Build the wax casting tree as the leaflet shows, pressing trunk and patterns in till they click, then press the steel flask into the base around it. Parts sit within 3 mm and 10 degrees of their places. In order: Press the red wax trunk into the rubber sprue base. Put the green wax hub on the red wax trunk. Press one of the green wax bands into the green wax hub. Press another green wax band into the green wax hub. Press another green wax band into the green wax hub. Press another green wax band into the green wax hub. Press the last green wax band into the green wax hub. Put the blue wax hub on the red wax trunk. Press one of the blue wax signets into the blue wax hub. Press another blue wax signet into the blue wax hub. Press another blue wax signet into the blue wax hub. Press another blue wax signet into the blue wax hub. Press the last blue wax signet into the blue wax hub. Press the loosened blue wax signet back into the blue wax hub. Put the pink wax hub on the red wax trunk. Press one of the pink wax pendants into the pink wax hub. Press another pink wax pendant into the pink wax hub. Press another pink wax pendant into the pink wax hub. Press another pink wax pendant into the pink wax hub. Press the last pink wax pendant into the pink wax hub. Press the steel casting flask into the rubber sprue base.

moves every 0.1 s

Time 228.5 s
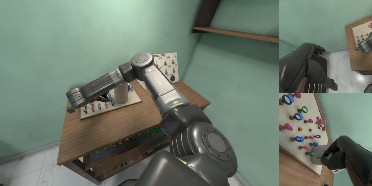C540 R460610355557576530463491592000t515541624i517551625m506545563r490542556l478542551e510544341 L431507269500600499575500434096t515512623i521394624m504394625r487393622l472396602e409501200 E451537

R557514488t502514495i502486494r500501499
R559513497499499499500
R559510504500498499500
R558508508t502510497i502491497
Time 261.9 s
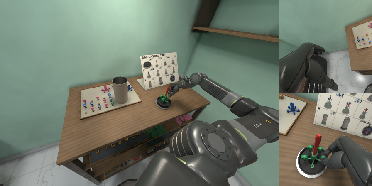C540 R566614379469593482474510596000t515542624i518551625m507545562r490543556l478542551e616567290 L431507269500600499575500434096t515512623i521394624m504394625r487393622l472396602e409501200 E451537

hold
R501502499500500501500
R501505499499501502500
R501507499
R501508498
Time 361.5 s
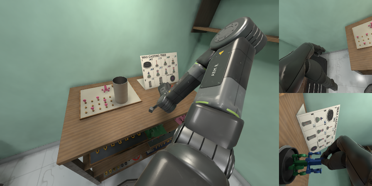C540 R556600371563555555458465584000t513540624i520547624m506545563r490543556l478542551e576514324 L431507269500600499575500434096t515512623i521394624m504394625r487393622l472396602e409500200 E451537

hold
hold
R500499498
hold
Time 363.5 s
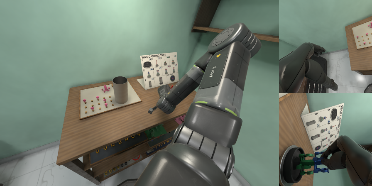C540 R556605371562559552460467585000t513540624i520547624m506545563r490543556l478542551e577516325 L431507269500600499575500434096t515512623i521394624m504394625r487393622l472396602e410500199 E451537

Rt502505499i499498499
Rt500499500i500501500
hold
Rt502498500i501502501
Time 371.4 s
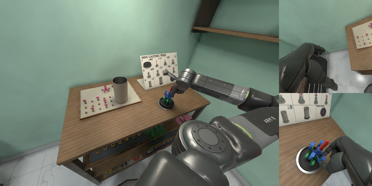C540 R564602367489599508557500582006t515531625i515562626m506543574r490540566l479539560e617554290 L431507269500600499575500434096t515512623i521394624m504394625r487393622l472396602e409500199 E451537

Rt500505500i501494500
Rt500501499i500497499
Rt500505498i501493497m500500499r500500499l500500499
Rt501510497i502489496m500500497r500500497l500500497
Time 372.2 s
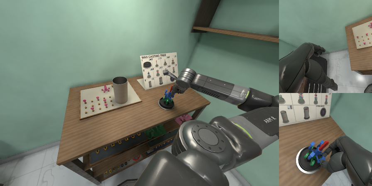C540 R564601367489599508557500582002t515534624i516558625m506544570r490540562l479539556e617554290 L431507269500600499575500434096t515512623i521394624m504394625r487393622l472396602e409500199 E451537

R500489498t502511497m500500497r500500497l500500498
R500495498m500500497r500500497l500500498
hold
Rm500500497r500501498l500501498
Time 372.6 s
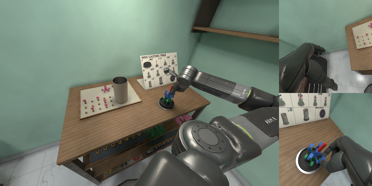C540 R564598367489599508557500582002t515534624i516558625m506544566r490540558l479540553e617554290 L431507269500600499575500434096t515512623i521394624m504394625r487393622l472396602e409500199 E451537

hold
R500500499500502500500
R500500499500506499500m500501498r499501499l500501499
R499500499500509498500
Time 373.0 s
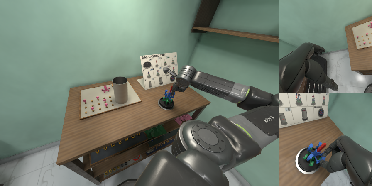C540 R564598367490599509561499579002t515534624i516558625m506544563r490541557l478541552e617553291 L431507269500600499575500434096t515512623i521394624m504394625r487393622l472396602e409500200 E451537

R499500499499510498500
R499500499500508499500r500501499l500501499
R500500499500504499500
hold
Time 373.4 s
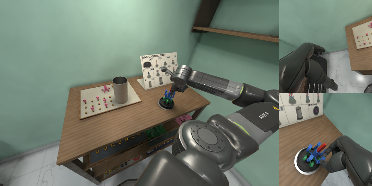C540 R564599367492599509567499574002t515534624i516558625m506545563r490542556l478542551e615553295 L431507269500600499575500434096t515512623i521394624m504394625r487393622l472396602e409500199 E451537

hold
hold
R501502498500498501500
R501504498500497501500
R501507498
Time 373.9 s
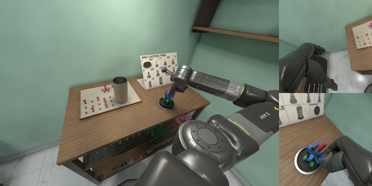C540 R564599367492599508566499575002t515534624i516558625m506545563r490542556l478542551e616553294 L431507269500600499575500434096t515512623i521394624m504394625r487393622l472396602e409500199 E451537

R500508499
R501509499
R502508499
R503505498
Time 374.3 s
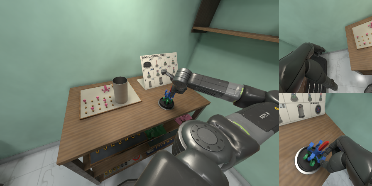C540 R564602367491599508565499576002t515534624i516558625m506545563r490542556l478542551e616553294 L431507269500600499575500434096t515512623i521394624m504394625r487393622l472396602e409500199 E451537

hold
R501500499
R501498499
hold
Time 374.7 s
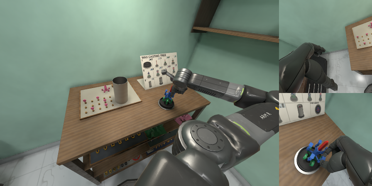C540 R565602367491599508565499576002t515534624i516558625m506545563r490542556l478542551e616552294 L431507269500600499575500434096t515512623i521394624m504394625r487393622l472396602e409500200 E451537

hold
R500499498
hold
Rt503512496i501490497r500501500
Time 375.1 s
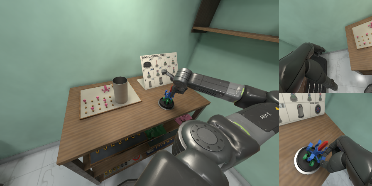C540 R565602367491599508565499576002t515534624i516558625m506545563r490542556l478542551e616552293 L431507269500600499575500434096t515512623i521394624m504394625r487393622l472396602e409500199 E451537

Rt502510497i501492498
Rt501504499i501496499
Rt500499500i501500499r500499500
Rt500498500i500501499
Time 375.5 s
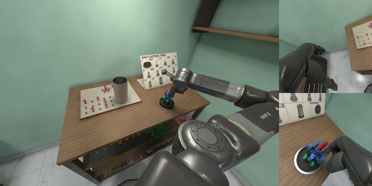C540 R565602367491599508565499576004t515532624i517559625m506545563r490542556l478542551e616552293 L431507269500600499575500434096t515512623i521394624m504394625r487393622l472396602e409500199 E451537

Rt500498500i499501500
Rt500498500i499502500
Rt500498500i500502500
Ri500503500m500499503r500499502l500499502
Rm500500504r500499504l500499503
R500499498i499502500m500498506l501498506
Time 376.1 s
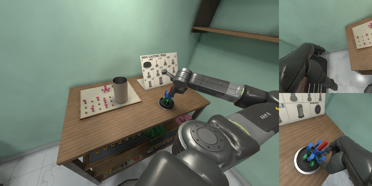C540 R565602367491599508565499576009t515530624i516563625m506544565r490541558l478541552e616552293 L431507269500600499575500434096t515512623i521394624m504394625r487393622l472396602e409500199 E451537

R500497498m500499507r500499506l500499504
R500489498m500500504l500500502e498504506
R500480498t500498500i500502500m500501504r500500504l500500502
R503469499t500493500i500507500m500500502r500500502
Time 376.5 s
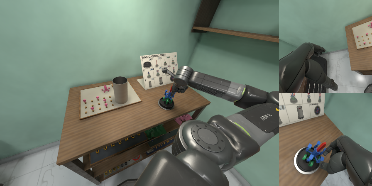C540 R565598367491599508565499576010t515529624i515565625m507543571r490540564l478540557e616553293 L431507269500600499575499434096t515512623i521394624m504394625r487393622l472396602e409500199 E451537

R507461500t500492500i500508500m500500502r500500502
R510457505m500500502l501500501
R509457512e493501518
R497463521
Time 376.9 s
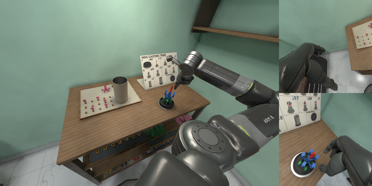C540 R568582369491599508565499576021t515522624i515572625m507543574r490540566l479540558e615553295 L431507269500600499575500434096t515512623i521394624m504394625r487393622l472396602e409500200 E451537

R483472528l500499501
R481485522
R489494510
R499498500501500500500
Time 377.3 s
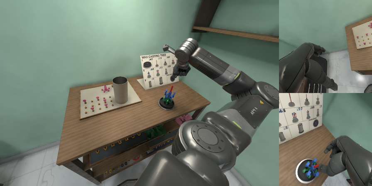C540 R562575377491599508565500576021t515521624i515573625m507543574r490540566l479539559e610553306 L431507269500600499575499434096t515512623i521394624m504394625r487393622l472396602e409500199 E451537

hold
hold
R481498511501498501500
R462495523501497501500
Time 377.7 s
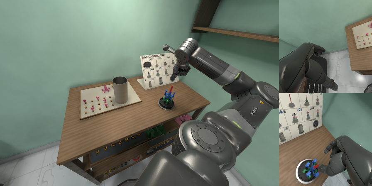C540 R561574379491599509565499576021t515521624i515573625m507543574r490540566l479539559e609553308 L431507269500600499575500434096t515512623i521394624m504394625r487393622l472396602e409500200 E451537

R447496530501496501500
R446499528501497501500
R445501524501497502500
R445502522502497502500
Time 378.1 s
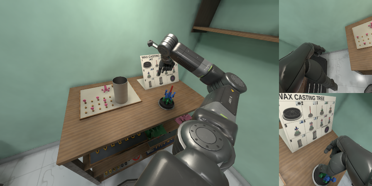C540 R540574390489599509561500579021t515521624i515573625m507543574r490540566l479539559e594555326 L431507269500600499575499434096t515512623i521394624m504394625r487393622l472396602e409500199 E451537

R445504520502496502500
R444506519502496502500
R444507518502496502500e451507528
R444509517502497501500e451505524
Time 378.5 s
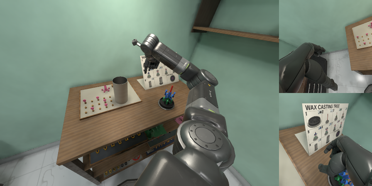C540 R518576399486599510557500582021t515521624i515573625m507543574r490540566l479539559e577558338 L431507269500600499575500434096t515512623i521394624m504394625r487393622l472396602e409500199 E451537

R444510515502497501500
R444512513501496502500
R444514512502496502500
R444515511502496502500
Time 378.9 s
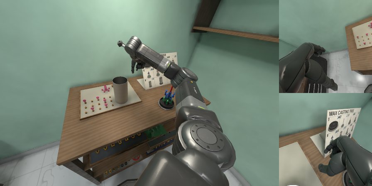C540 R496581405483598510553500585021t515521624i515573625m507543574r490540566l479539559e559560345 L431507269500600499575500434096t515512623i521394624m504394625r487393622l472396602e409500199 E451537

R443517509502497502500
R444519507501497502500
R445522505501496502500
R446524503502496502500e450506500
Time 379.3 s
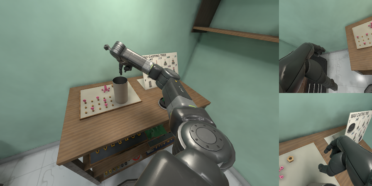C540 R473588409481598510549500587021t515521624i515573625m507543574r490540566l479539559e540563347 L431507269500600499575500434096t515512623i521394624m504394625r487393622l472396602e410500199 E451537

R446526501502497502500e451507496
R447527499502498502500e449508493
R450531497e447509490
R452534495
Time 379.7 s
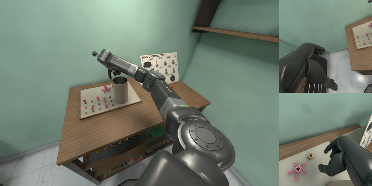C540 R452599409479597511546500589021t515521624i515573625m507543574r490540566l479539559e522566345 L431507269500600499575500434096t515512623i521394624m504394625r487393622l472396602e410500199 E451537

R458534492
R466533491
R480528492
R492522495
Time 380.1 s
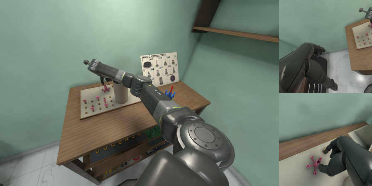C540 R439611407479597511546500589021t515521624i515573625m507543574r490540566l479539559e508570340 L431507269500600499575500434096t515512623i521394624m504394625r487393622l472396602e410500199 E451537

R499512497
hold
hold
hold
hold
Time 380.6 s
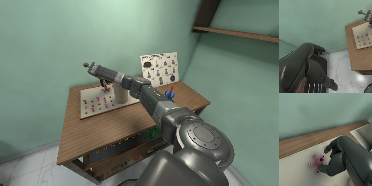C540 R438615407479597512546500589021t515521624i515573625m507543574r490540566l479539559e508571340 L431507269500600499575500434096t515512623i521394624m504394625r487393622l472396602e410500199 E451537

R501505497
R501511496499499500500
R501514496
R501513497
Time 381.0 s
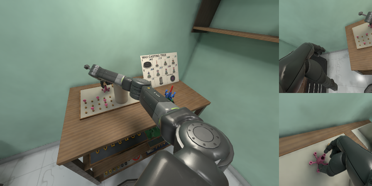C540 R438620406478597510545501589021t515521624i515573625m507543574r490540566l479539559e508573339 L431507269500600499575500434096t515512623i521394624m504394625r487393622l472396602e410500199 E451537

hold
R501503498
hold
Rt501505500i500495500
hold
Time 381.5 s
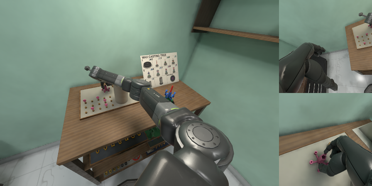C540 R438621407478597510545500589020t515522624i515572625m507543574r490540566l479539559e508574339 L431507269500600499575500434096t515512623i521394624m504394625r487393622l472396602e410500199 E451537

Rt500505500i500495500
Rt500504500i500495500
Rt500504500i500495500
Rt500504500i500495500
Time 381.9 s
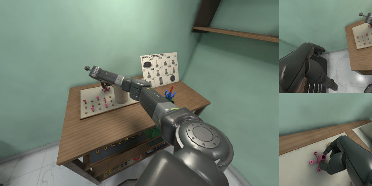C540 R438621407478597510545500589012t515528624i515566625m507543574r490540566l479539559e508574339 L431507269500600499575500434096t515512623i521394624m504394625r487393622l472396602e410500199 E451537

Rt500504500i500495500
Rt499504500i500495500
Rt500504500i501495500
Rt500501499i500497499
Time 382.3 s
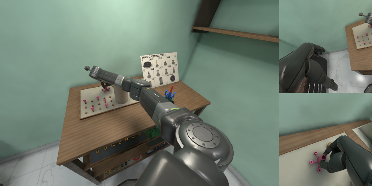C540 R438621407478597510545500589005t515532625i515561626m507543574r490540566l479539559e508574339 L431507269500600499575500434096t515512623i521394624m504394625r487393622l472396602e410500199 E451537

Rt501506498i501493497m500500498r500500498l500500499
Rt501510497i501490496m500500497r500500497l501500497
R501496497m500500497r500500497
R501490497t501511497m500500497r500500497l501501497
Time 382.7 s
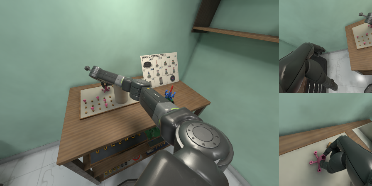C540 R438621407478597510545500589004t515532624i516559625m507543572r490540564l479539557e508574339 L431507269500600499575500434096t515512623i521394624m504394625r487393622l472396602e410500199 E451537

R501485498m500500497r500500497
R501485498m500500497r500500497l500500498
R501489497t501511497i501490497m500500497r500500497l500500498
R501494497m500500497l500500498
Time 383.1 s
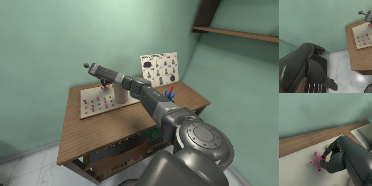C540 R438616406478597510545500589003t515533624i516559625m507544568r490540560l479540554e508572340 L431507269500600499575500434096t515512623i521394624m504394625r487393622l472396602e410500199 E451537

Ri502490497m500500497r500501497l500501498
Rt501511496i502489496m500500497l500501498
Rt501512496m500500497
R501498498t502513496i502487496m500501498r499501499l500501499
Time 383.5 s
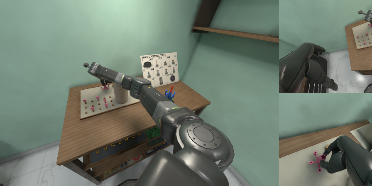C540 R438616406478597510545500589003t515533624i516559625m507544565r491541557l479541552e508572340 L431507269500600499575500434096t515512623i521394624m504394625r487393622l472396602e410500199 E451537

R504490499500499500500m500501498
R508480499500497500500r500501499
R520471502500494500500t501514496i502486495r500502499e522488509
R533469504500492500500
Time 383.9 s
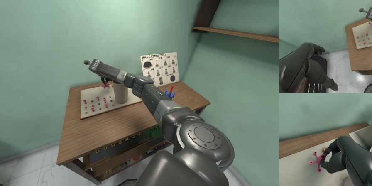C540 R441609407478597510541500591003t516533624i516559625m507545563r490542556l478542551e513570342 L431507269500600499575499434096t515512623i521394624m504394625r487393622l472396602e410500199 E451537

R545469506500490500500t501515495i502485494
R549470505500489500500t502516495i503484494
R551472503500488500500
R552474501500488500500
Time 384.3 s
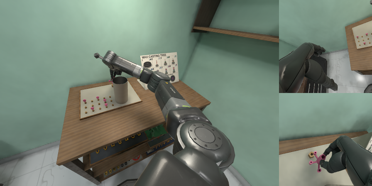C540 R456599409477597507530500595003t516533624i516558625m507545563r490543556l478542551e534566347 L431507269500600499575499434096t515512623i521394624m504394625r487393622l472396602e410500199 E451537

R553476499500488500500
R553477497499489500500
R553479494499489500500
R553480491500489501500e551489489
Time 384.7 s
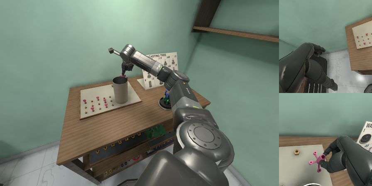C540 R479589409476597503513500599003t516533624i516558625m507545563r490543556l478542551e556564345 L431507269500600499575499434096t515512623i521394624m504394625r487393622l472396602e410500199 E451537

R553481488500488500500
R553482486500488500500
R553483484499488500500
R553485482499489500500
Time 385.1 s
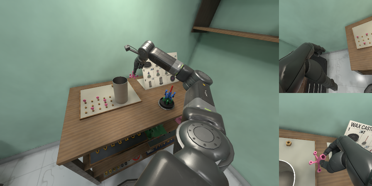C540 R500582404476597499497500600003t516533624i516558625m507545563r490543556l478542551e578559338 L431507269500600499575499434096t515512623i521394624m504394625r487393622l472396602e409500199 E451537

R553486479500489500500
R553488477500488500500
R552488475500488500500
R551489474499488500500
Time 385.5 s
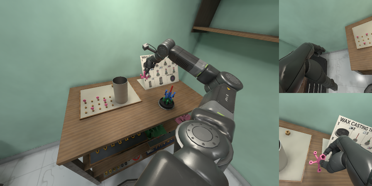C540 R520577396476597496482500598003t516533624i516558625m507545563r490543556l478542551e596553324 L431507269500600499575499434096t515512623i521394624m504394625r487393622l472396602e409500199 E451537

R550491474499489500500e530493466
R551492474499489501500
R551493473500488501500
R552493473500488500500
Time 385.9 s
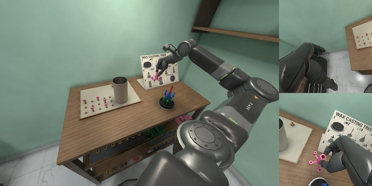C540 R540574386477597492467500594003t516533624i516558625m507545563r490543556l478542551e609551308 L431507269500600499575499434096t515512623i521394624m504394625r487393622l472396602e409500199 E451537

R551494475500488500500
R550496477499489500500e512507476
R544499482499490500500
R534503487500492499500
